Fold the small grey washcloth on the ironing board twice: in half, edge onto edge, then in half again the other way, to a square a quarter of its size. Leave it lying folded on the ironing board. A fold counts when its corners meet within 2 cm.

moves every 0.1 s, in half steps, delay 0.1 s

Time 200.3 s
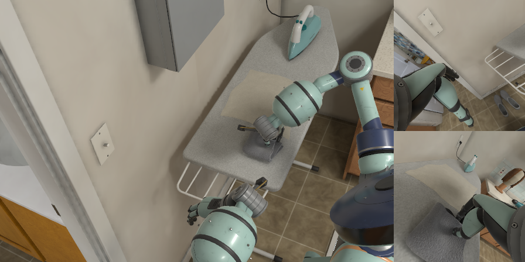C548 R537802504502600505543495590013t515530625i521556626m504560626r487556621e600721499 L486761401499600501589501454096t515512623i521394624m504394625r487393622e476713313

R502502495t500507499i500492498m500494499r500495500
R502502495t500508499m500494499r500494500
R502504495t500508499m500494499
R502502495t500503499m500495500
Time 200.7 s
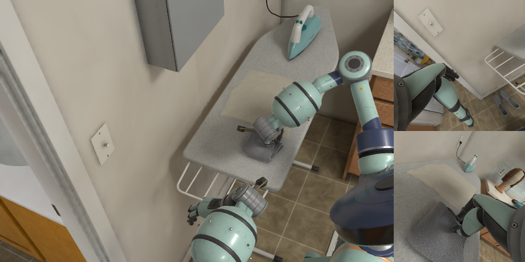C548 R537802503502600505543495590003t515534625i522550625m504554625r487549622e600721499 L486761401499600500589501454096t515512623i521394624m504394625r487393622e476713313

Ri499499500m500495500
R502502499m500494500
Rt500510497i499495498m500498498
Rt502522493i499487495m500496497
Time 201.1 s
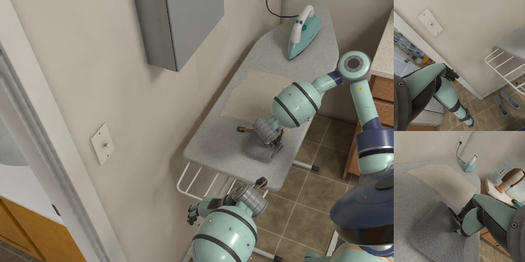C548 R537802503502600505543495590000t515535624i521552626m504549626r487548622e599720499 L486761401499600500589501454096t515512623i521394624m504394625r487393622e476713313

Rt504533486i498481491m501493494
R504502498t504533484i497480490
Rt503532484m501491495
Ri497480490
R502498499498500501500
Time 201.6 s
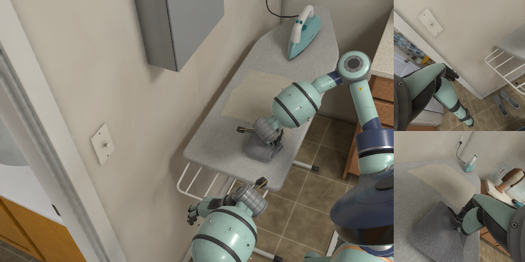C548 R537802503502600505543495590000t516540624i522551626m505550625r487548622e599720499 L486761401499600500589501454096t515512623i521394624m504394625r487393622e476713313

R503496503489500505500
R507496506478500510500
R507494506473500512500t503530485
R507494506471500513500
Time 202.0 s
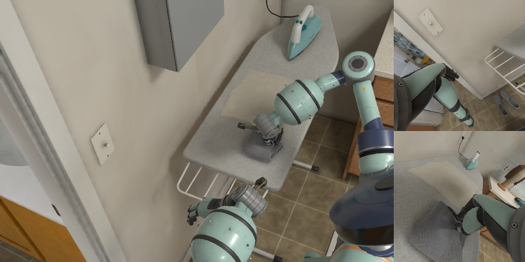C548 R537801503499600497543503590000t516541624i522551626m505550625r487548622e604722499 L486761401499600500589501454096t515512623i521394624m504394625r487393622e476713313

R507496506469502514500
R507498506472500515500
R507498506475500513500
R508498503478500510500
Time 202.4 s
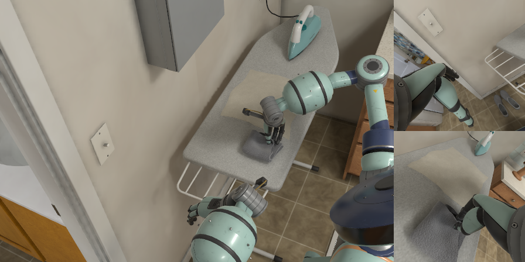C548 R537801503490597478542524587000t516541624i522551626m505551625r487548622e615729501 L486761401499600500589501454096t515512623i521394624m504394625r487393622e476713313

R508498499487504506500
R511498495496506502500
R514498492500508500500
R514498492500508500500
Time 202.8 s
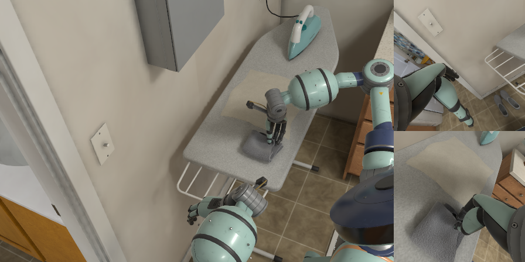C548 R538801503484593466541538583000t516541624i522551626m505551625r487548622e620733502 L486761402499600500589501454096t515512623i521394624m504394625r487393622e476713313

R515498493500506500500
R515498493500506500500
R513498494500506500500
R510498493500506500500
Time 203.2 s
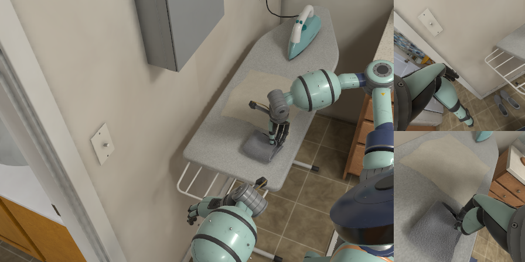C548 R540800502482593467546538581000t516541624i522551626m505551625r487548622e622734502 L486761401499600500589501454096t515512623i521394624m504394625r487393622e476713313

hold
R505500498
hold
hold
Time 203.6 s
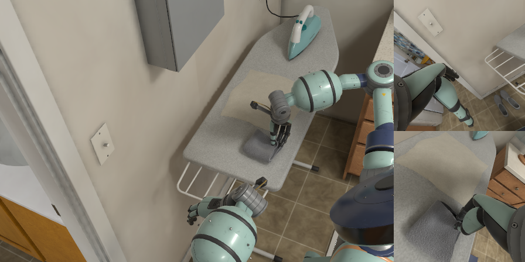C548 R541800501481593468548538579000t516541624i522551626m505551625r487548622e622734502 L486761401499600500589501454096t515512623i521394624m504394625r487393622e476713313

R504500500496500502500
R506502499493500503500
R508502499
R510500498498502501500
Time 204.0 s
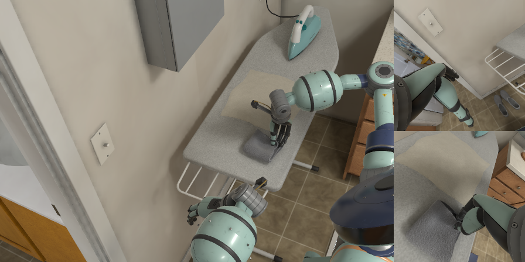C548 R541801501479591465547541578000t516541624i522551626m505551625r487548622e623735502 L486761401499600500589501454096t515512623i521394624m504394625r487393622e476713313

R513500494500504500500
R514498492500504500500
R514498492500504500500
R515498493500504500500
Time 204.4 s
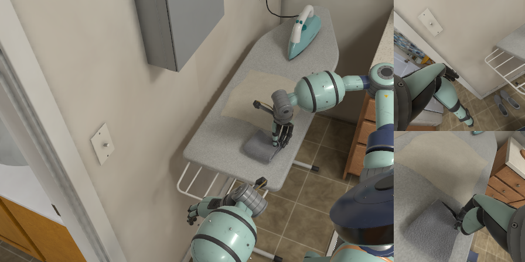C548 R543801500478591465549541577000t516541624i522551626m505551625r487548622e625737502 L486761401499600500589501454096t515512623i521394624m504394625r487393622e476713313

R511500495500504500500
hold
hold
hold
R504492498503500497500
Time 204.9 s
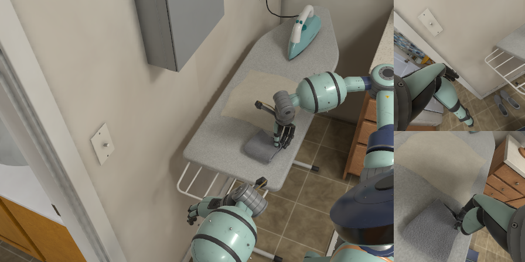C548 R544801500478591466550541576000t516541624i522551626m505551625r487548622e626738501 L486761401499600500589501454096t515512623i521394624m504394625r487393622e476713313

R505486498506500495500
R505482496510500493500
R504482494514500492500e459466501
R506486493514502492500
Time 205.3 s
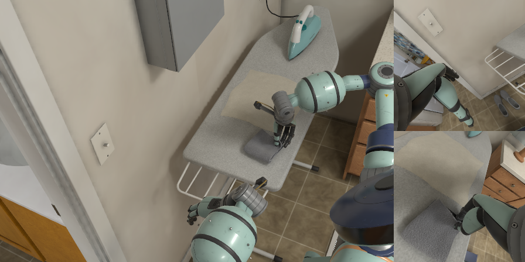C548 R544799500481593470551536578000t516541624i522551626m505551625r487548622e624735501 L486761401499600500589501454096t515512623i521394624m504394625r487393622e476713313

R507492492512504492500
hold
R507498497
hold
